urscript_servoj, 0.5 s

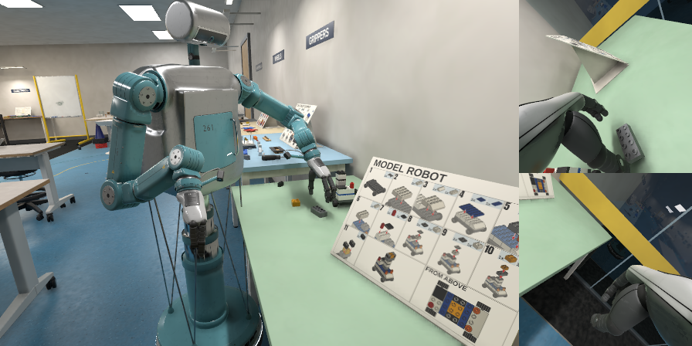R joints -9 12 0 137 -16 -96 45, 345 -328 102, 0 0 -100, 71 -70 0, 15, tips 15 26 124, 15 68 125, 7 44 74. L joints 43 58 -68 118 31 -52 42, 432 207 76, 0 1 -100, -90 43 0, 82, tips 15 1 125, 24 -95 126, 7 -95 125. Torso joints 331. Base. Camera 825 -777 458, -54 80 -27, 84 55 -4
servoj([-0.1603, 0.2180, -0.0028, 2.3909, -0.2790, -1.6778, 0.7898]) # right
rq_move(216) # right
set_thumb([0.015, 0.026, 0.124]) # right
set_index([0.015, 0.068, 0.125]) # right
set_middle([0.007, 0.044, 0.074]) # right
servoj([0.7506, 1.0070, -1.1830, 2.0580, 0.5376, -0.9006, 0.7393]) # left
rq_move(38) # left
set_thumb([0.015, 0.001, 0.125]) # left
set_index([0.024, -0.095, 0.126]) # left
set_middle([0.007, -0.095, 0.125]) # left
set_torso([0.331])
set_base([0.000, 0.000, 0.0000])

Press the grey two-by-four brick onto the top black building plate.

rq_move(217) # right
servoj([0.7596, 0.9905, -1.2478, 1.9444, 0.6269, -0.7287, 0.5308]) # left
rq_move(39) # left
